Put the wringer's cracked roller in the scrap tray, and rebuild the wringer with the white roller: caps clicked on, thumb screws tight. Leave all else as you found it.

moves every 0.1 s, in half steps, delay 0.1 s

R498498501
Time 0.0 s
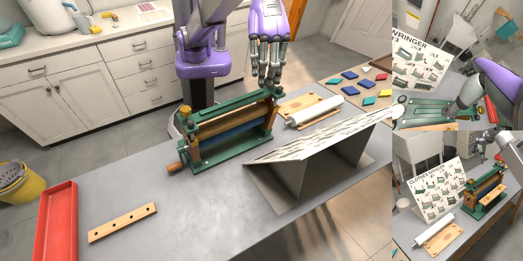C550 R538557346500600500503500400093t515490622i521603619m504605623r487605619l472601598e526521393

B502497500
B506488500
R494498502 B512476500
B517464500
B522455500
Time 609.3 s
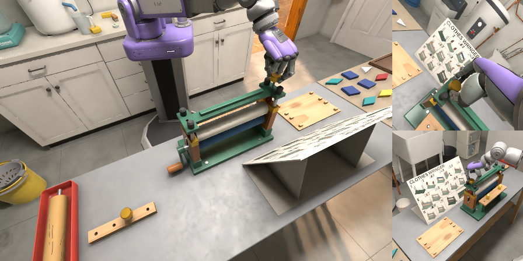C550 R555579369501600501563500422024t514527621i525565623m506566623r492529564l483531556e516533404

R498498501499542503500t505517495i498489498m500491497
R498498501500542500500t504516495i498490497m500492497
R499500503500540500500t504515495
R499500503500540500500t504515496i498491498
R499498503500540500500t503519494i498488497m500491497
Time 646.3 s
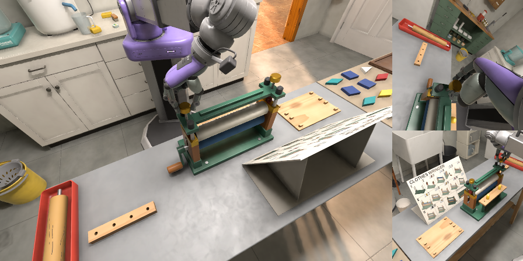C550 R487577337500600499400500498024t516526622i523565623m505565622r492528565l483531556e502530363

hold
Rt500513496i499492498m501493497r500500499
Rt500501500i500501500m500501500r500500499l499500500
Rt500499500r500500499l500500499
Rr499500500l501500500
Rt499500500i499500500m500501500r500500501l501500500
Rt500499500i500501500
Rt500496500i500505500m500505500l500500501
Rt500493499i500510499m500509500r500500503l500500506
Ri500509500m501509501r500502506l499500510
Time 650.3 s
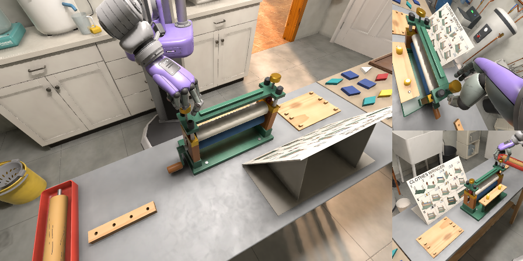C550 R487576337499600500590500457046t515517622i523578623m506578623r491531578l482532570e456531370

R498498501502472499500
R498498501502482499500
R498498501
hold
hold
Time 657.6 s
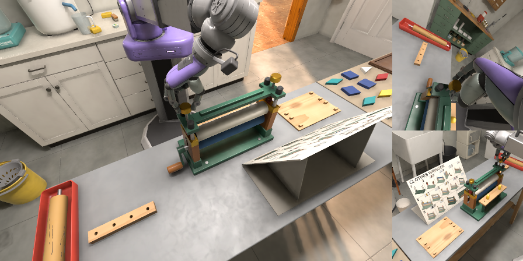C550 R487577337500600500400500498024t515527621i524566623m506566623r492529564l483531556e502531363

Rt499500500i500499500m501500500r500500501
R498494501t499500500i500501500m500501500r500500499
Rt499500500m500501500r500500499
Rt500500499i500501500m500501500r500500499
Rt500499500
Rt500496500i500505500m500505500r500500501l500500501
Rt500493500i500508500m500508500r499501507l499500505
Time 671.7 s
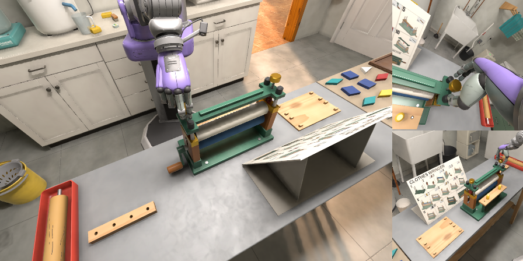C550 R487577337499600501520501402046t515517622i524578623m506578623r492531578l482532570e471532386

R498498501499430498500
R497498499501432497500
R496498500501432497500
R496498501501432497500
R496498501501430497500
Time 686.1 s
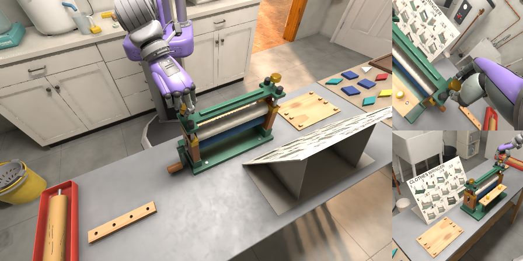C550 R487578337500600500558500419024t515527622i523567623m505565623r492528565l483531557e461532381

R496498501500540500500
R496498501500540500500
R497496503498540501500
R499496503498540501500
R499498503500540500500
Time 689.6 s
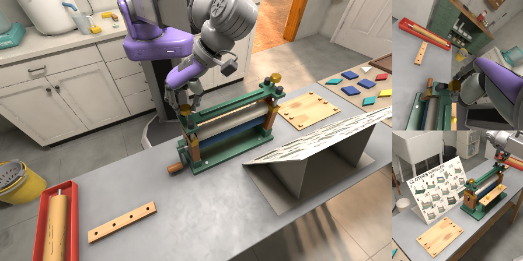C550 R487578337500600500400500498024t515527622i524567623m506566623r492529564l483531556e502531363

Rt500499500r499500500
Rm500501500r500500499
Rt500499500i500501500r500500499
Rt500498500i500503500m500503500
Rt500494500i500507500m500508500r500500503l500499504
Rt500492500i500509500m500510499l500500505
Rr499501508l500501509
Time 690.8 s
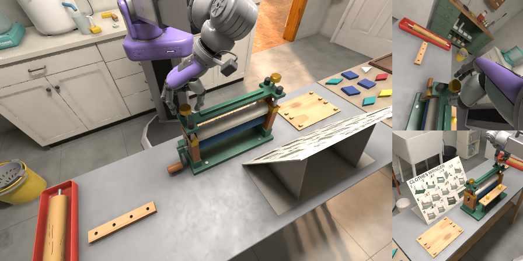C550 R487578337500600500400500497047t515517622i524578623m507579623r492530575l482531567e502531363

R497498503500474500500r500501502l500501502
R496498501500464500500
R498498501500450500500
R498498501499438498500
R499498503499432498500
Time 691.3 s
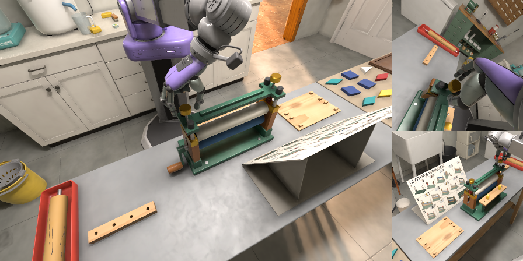C550 R487578337500600501404500471046t515517622i524578623m507578623r492531578l482532570e500532369

R497498503500432500500
R496498501500430500500
R496498501499430498500
R498498501497430499500
R499498503497432499500
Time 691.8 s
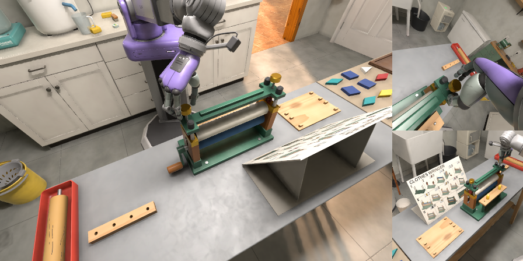C550 R487578337500600501439501421046t515517622i524578623m507578623r492531578l482532570e489532382

R499500503499432498500
R498498501499430498500
R498498501499430498500
R496498501499430498500
R496498501499430498500
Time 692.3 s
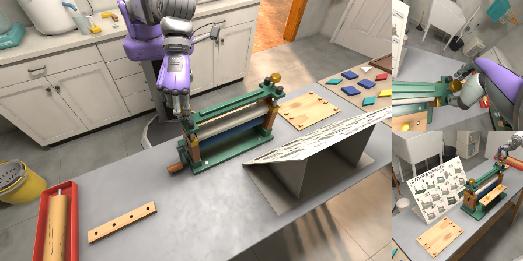C550 R488578337499600501496501400046t515517622i524578623m507578623r492531578l482532570e475532387

R496498501499430498500
R496498501501432497500
R496498501501432497500
R496498500501430497500
R496498500501430497500
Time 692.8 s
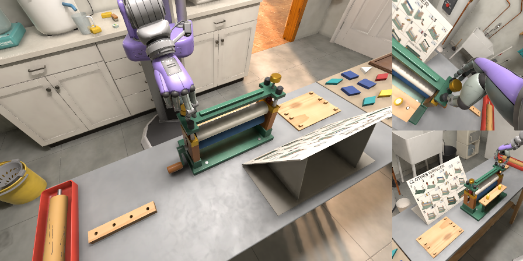C550 R487578337499600500554501416046t515517622i524578623m507578623r492531578l482532570e463532382

R498498501501432497500
R498498501501432497500
R498498501502442499500
R498498501502454499500
R498496501502468499500
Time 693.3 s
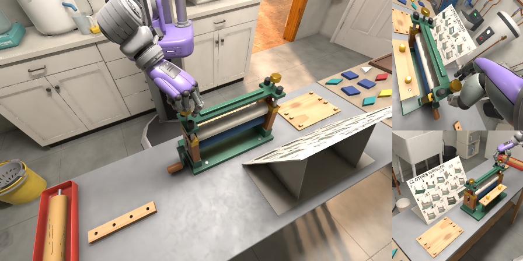C550 R487578337499600499592501460046t515517622i524578623m507578623r492531578l482532570e456532369

R496496501501476497500
hold
R498498501500496500500
hold
hold
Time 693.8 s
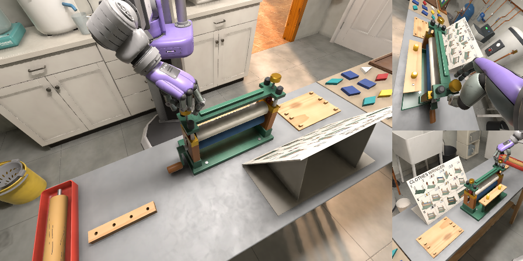C550 R487578337500600500597500477046t515517622i524578623m507578623r492531578l482532570e455532364

Rt500501500i500498500m500499500
Rt500504500i500495500m500495500
Rt500508500i500491500m500492500
Rt500510500i500490500m500490500
Rt500511500i500494500m500490500
Rt500509500i500494500m500495500
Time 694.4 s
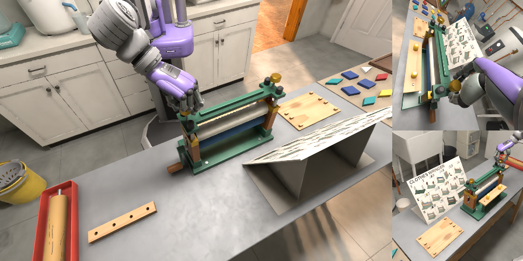C550 R487578336500600500597500477031t515524622i524570623m506570623r492531578l482532570e455532364

Rt501504498m500498499
Rt502515494i498490497m499492496r500499497l501500498
Rt503526489i497485496m499486494r500499496l502499496
Rt503528488i497484495m499486494r500499496
Rt503526490i498485496m500487495r500499496l502500496
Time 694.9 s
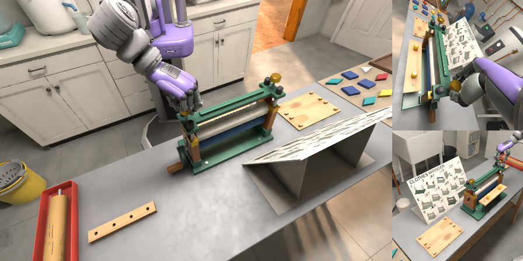C550 R487578337500600500597500477024t515527622i524566623m506567622r492531576l482532568e455532364

R496498501500508500500t503524491r500499496l502500496
R496498501502516499500r500499496l501499496
R496498501502528499500r500499496l500499496
R496498501500536500500t503526490m499486495r500499496l500500497
R497500503498540501500r500499496l500500497
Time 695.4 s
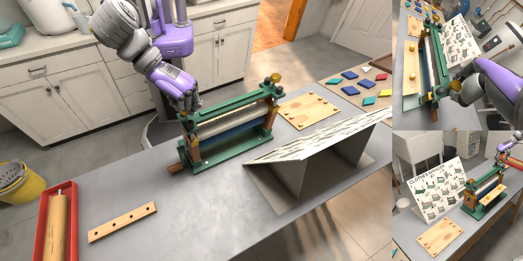C550 R487578337500600501594500467024t514527622i524566623m507567622r492529570l484530561e455532366

R497500503498540501500t504528488i497483496m499485494r500499496
R497498503500540500500r500500496l500501498
R496498501500542500500
R498498501500542500500r500500497
R498498501500540500500
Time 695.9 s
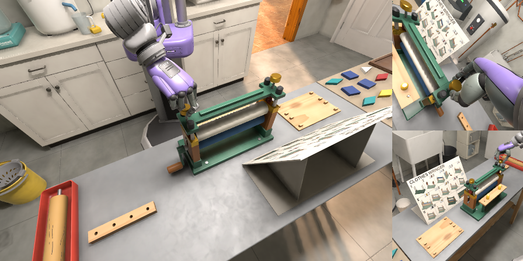C550 R487578337500600501577500436024t514528622i524566623m506567623r492528565l483531557e458532376

R496498501500540500500
R496498501498540501500
R498498501498540501500
R499498503500540500500
R499498503500540500500
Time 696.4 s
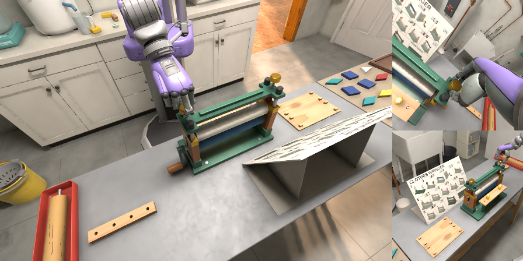C550 R487578337500600500549500413024t514527622i524566623m506567623r492528564l483531557e463533383

R498498501500540500500
R498498501500540500500
R499498503500540500500
R499498503501540502500
R499500503501540502500
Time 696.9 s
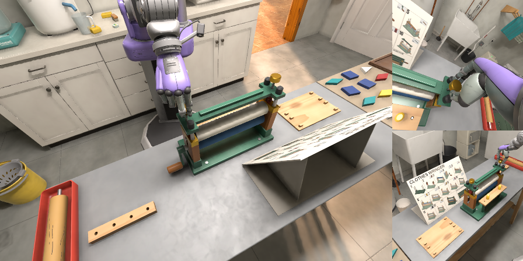C550 R487578337501600500515500401023t514527622i524566623m506567623r492528564l483531557e470533387

R499500503500540500500
R499498503500540500500
R499498503500540500500
R498498501500540500500
R499498503500540500500
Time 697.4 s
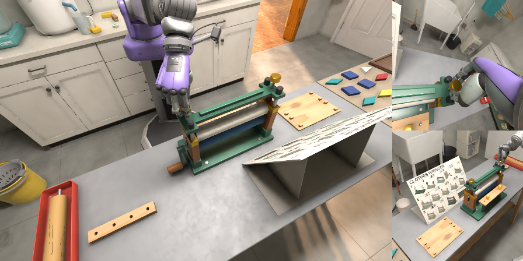C550 R487578337501600500479500402023t514528621i524566623m506567623r492528564l483531557e478533387

R499498503503542501500
R499498503503540501500
R499498503500540500500
R499498503500540500500
R499498503502540499500
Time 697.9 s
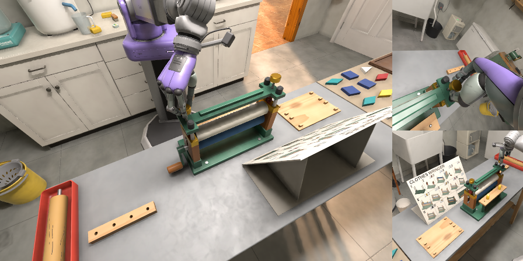C550 R487578337500600499446500416023t514528621i524566623m506567623r492528564l483531557e487532384

R499498503502540499500
R497498503502540499500
R497498503500540500500
R497498503502540499500
R497498503502542499500
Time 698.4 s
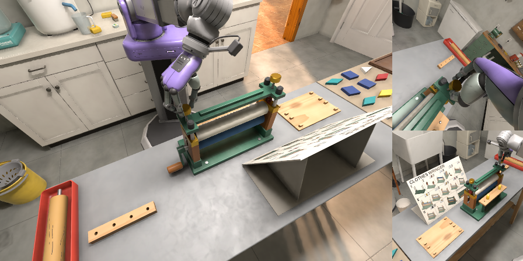C550 R487578337501600499420500441023t514528621i524566623m506567623r492528564l483531557e494532378

R499498503503540501500
R499498503501540502500
R499498503500540500500
R499498503500540500500
R499498503502540499500
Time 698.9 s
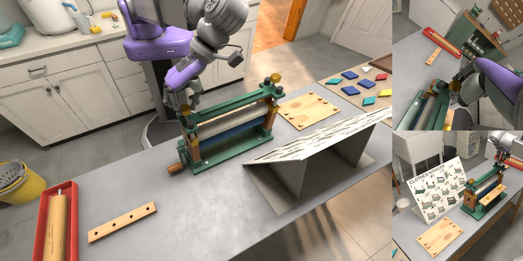C550 R487578337500600499403500477023t515528621i524566623m506567623r492528564l483531557e501532368

R499498503502532499500
R499498503500522500500
R499498503500512500500
hold
Rt503527489i497482495r500501499
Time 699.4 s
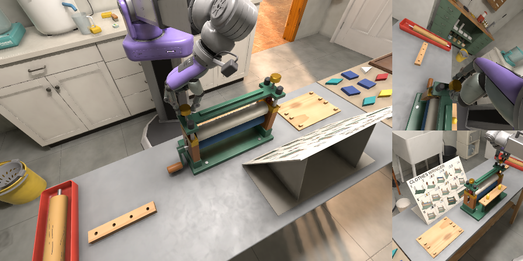C550 R487578337499600499400499498023t515528621i524566623m506567623r492528564l483531557e503532363

hold
Rt502521493i498486497m500488496
Rt501507498i499495499m500496499r500499500
Rt500499500i500501500m500501500
hold
R497498503
R497498503499500498500t500499500i499500500m500500499
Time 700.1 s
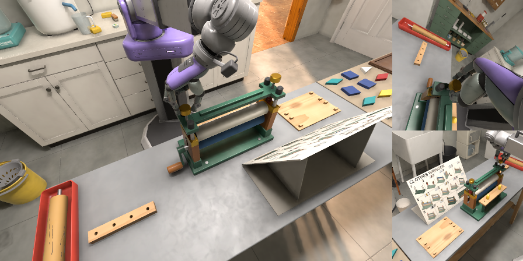C550 R487578337499600500400499498027t515526622i524568624m506569623r492528564l483531557e503532363

Rt500497500i499502500m500503500
Rt500494500i499508499m500507500r500500503l500499504
Rt500492500i500511499m500510500r499501506l500500504
Ri500508499m500507500r499501506l500500509
Ri500502500m500503500r499503507l500500505
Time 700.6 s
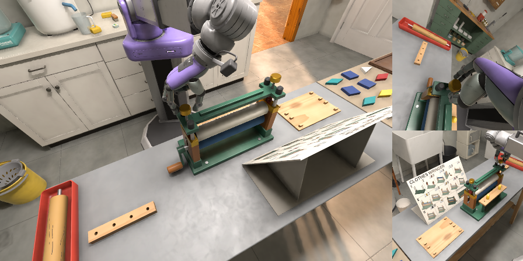C550 R487578337500600500400500498040t515520622i523576623m506576623r492528568l483531560e502532363

Rr500502506l500500506
R498498501500498500500r500502504l500500504
R498498501500492500500r500501503l500500504
R498498501500484500500l500501502
R496498501500474500500l500501502
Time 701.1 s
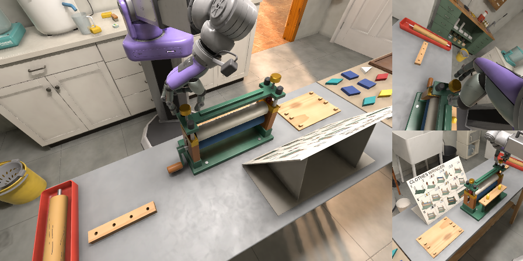C550 R487578337500600500400500496046t515517622i523578623m506579623r492531577l482531568e502532363

R496498501499464498500
R497500503499450498500l500501502
R499500503500438500500
R499498503500432500500
R498496501500430500500
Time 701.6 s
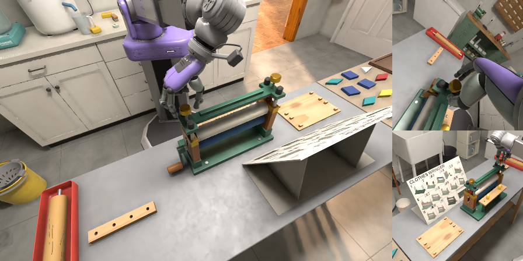C550 R487578337501600500408501460046t515517622i523578623m506579623r492531578l482532570e498532373

R496496501499430498500
R496498501497430499500
R496496501497432499500
R499496503499432498500
R499496503499430498500
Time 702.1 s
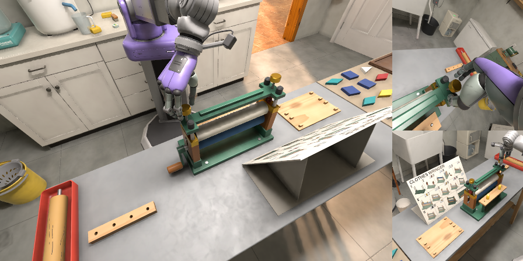C550 R487578337500600501454501411046t515517622i523578623m506579623r492531578l482532570e484532385

R498498501499430498500
R496498501499430498500
R496498501499432498500
R496498501499430498500
R496498501499430498500
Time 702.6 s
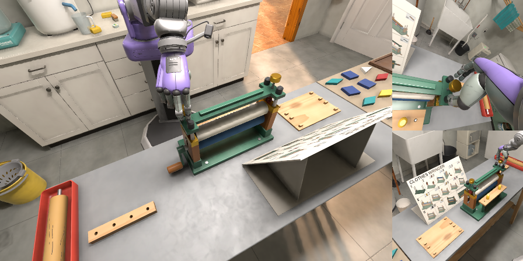C550 R487578337499600501508501400046t515517622i523578623m506579623r492531578l482532570e472532387

R496500500499430498500
R497500499499432498500
R498500501501430497500
R498498501501430497500
R496498500501430497500
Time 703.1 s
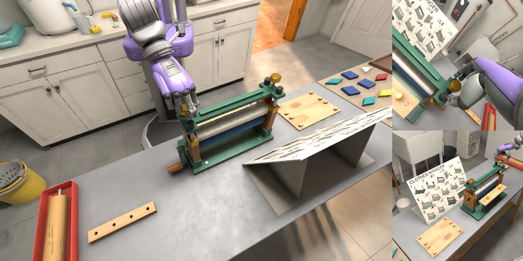C550 R487578337499600500564501423046t515517622i523578623m506579623r492531578l482532570e461533380

R497498499502432499500
R498498501502442499500
R498498501502454499500
R496498501502466499500
R498498501502478499500
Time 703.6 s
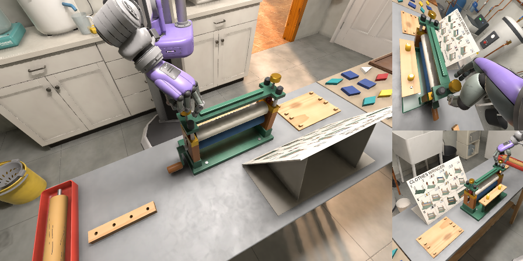C550 R487578337499600500595501467046t515517622i523578623m506579623r492531578l482532570e455532367

R499498503501488497500
hold
R499498503500500500500
hold
hold
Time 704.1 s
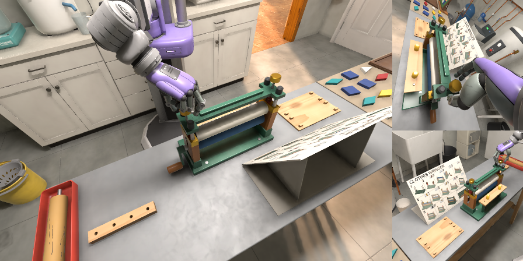C550 R487578337500600500598500478046t515517622i523578623m506579623r492531578l482532570e455532364

Rt500501500i500498500m500499500
Rt500504500i500495500m500495500
Rt500508500i500492500m500492500
Rt500510500i500490500m500490500
Rt500510500i500489500m500489500
Rt500509500i500495500m500495500
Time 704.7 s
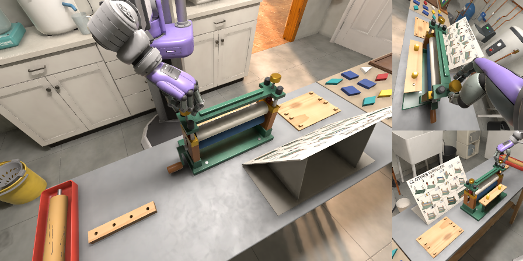C550 R487578337499600500597501478029t515525622i523568623m506569623r492531578l482532570e455532364

Rt500500499i500498500m501500500
R496498501t501511496i499493498m500495497r500499498l501500499
Rt502522492i498487497m500489496r500499496l501499497
Rt503529488i498483495m499485494l502499496
Rr500499496l502499496
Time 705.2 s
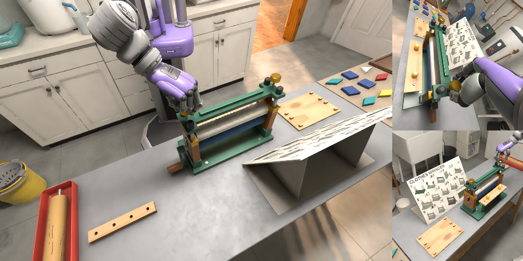C550 R487578337499600500597501478025t515526622i524566623m506566623r492531576l482531568e455532364

R498498501500508500500t503529488i498483495m499485494r500499496l502500496
R498498501499516498500r500499496l501499496
R498498501499528498500r500499496l501499496
R498496501500536500500r500499496l500500497
R498496501498540501500r500499496l500500498
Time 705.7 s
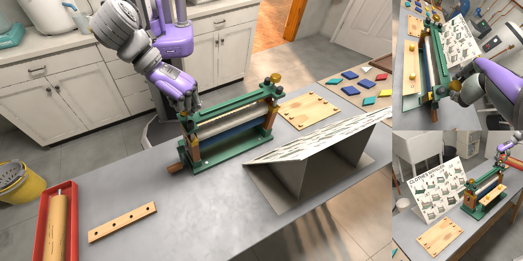C550 R487578337500600500594500467023t514527621i525565623m506566622r492529571l484530562e455533366

R496498501498540501500t505528488r500499496l500500498
R496496501500540500500r500499496l500501498
R496496501500540500500
R499496503500540500500
R499496503498540501500i496483495r500501497l501500499
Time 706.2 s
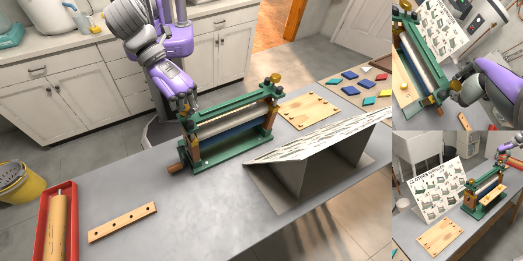C550 R487578336500600501577501436023t515527621i525565623m505566622r492528566l483531558e458533375

R499498503498540501500
R497498503500540500500
R496496501500540500500
R496496501500542500500
R497496503498540501500t503525491i498484496m501487495
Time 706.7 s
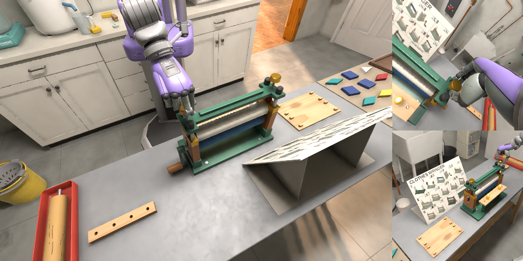C550 R487578337500600501549501413023t515527621i523566623m505566622r492529564l484531556e463533382

R497496503498540501500t502520493i499487497m501490496
R496496501500540500500
R496496501500540500500t503521493i498486497m499488496
R499498503500542500500
R499498503500542500500
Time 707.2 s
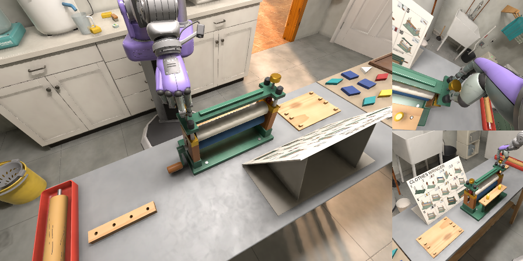C550 R487578337500600500512500401024t515527622i525566623m506566623r492529564l484531556e472533387

R499498503500540500500t503523491i497485496m500488495
R498498501501540502500t503526490i497484496m500486495
R499498503501540502500
R499498503500540500500t504529488i497482495m500485494
R499500503500540500500
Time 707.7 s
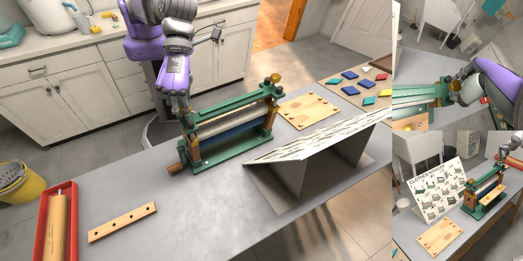C550 R487578337500600500479500402024t515527622i524565623m506566623r492529564l484531556e479533387

R499500503500540500500
R500498504500540500500
R500498504502540499500
R499498503502540499500
R499498503500540500500
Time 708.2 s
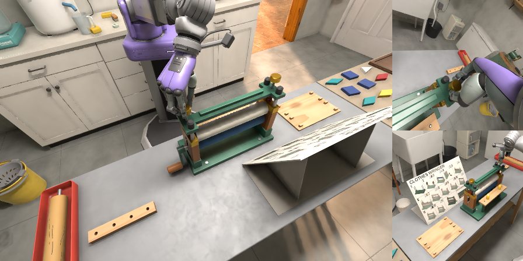C550 R487578337500600500446500416023t515527622i524566623m506566623r492529564l484531556e487533384

R499498503500540500500
R499498503502540499500
R499498503502540499500
R499498503502540499500
R499498503502540499500
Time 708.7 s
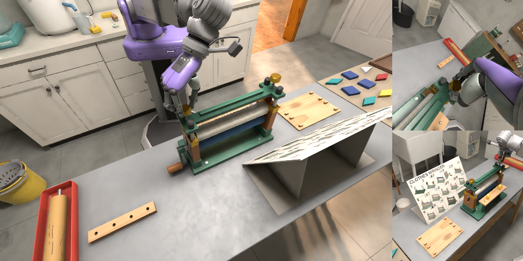C550 R487578337500600499419500441023t515527622i524565623m506566623r492529564l484531556e494532378

R501498502502540499500
R501498504502540499500
R501498504500540500500
R499498503500540500500
R499498503502538499500
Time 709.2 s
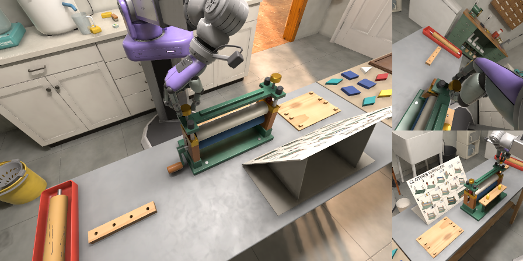C550 R487579337500600499404500473023t516527622i524566623m506566623r492529564l484531556e500532370

R499500503502532499500
R499500503502524499500
hold
Rt503528489m499485493
hold
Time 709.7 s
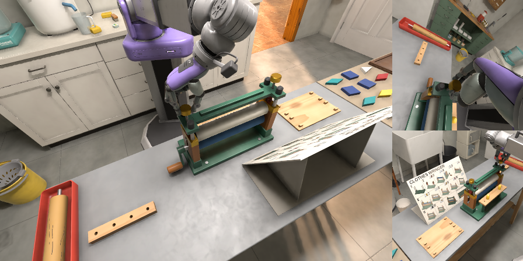C550 R487579337500600500400500498023t516527622i524566623m506566623r492529564l484531556e503532363

R499498503499500498500
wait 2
Rt502521492i498486496m500489495
Rt500507498i499495499m500496499r500500499
Rt500499500i500501500m500501500r500501500
Rr499500500
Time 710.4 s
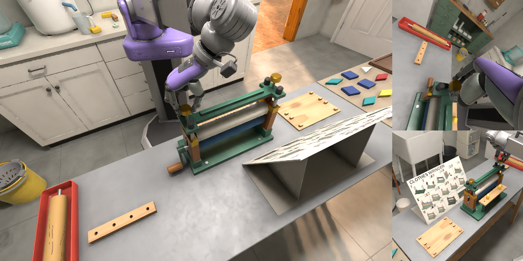C550 R487579337500600500400500498024t516527622i524566623m505566623r492529564l484531556e502532363

Rt500499500r499500500
Rt500499500i499500500m500500499r500500499
Rt500497500i499502500m500502500r500500499
Rt500495500i499508499m500507500r500500503l500499503
Rt499492500i500511499m501510500l499500508
Ri500508499r499501509
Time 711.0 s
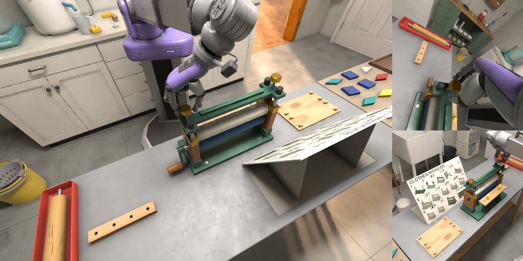C550 R488579337500600500400500498033t516523622i523571623m505571623r492529565l483530557e502532363

Ri500503500m501503500l499502509
Rt500499500r499502506
Rr500501503l500502505
R496500501500492500500i500499500r500501503
R496500500500484500500
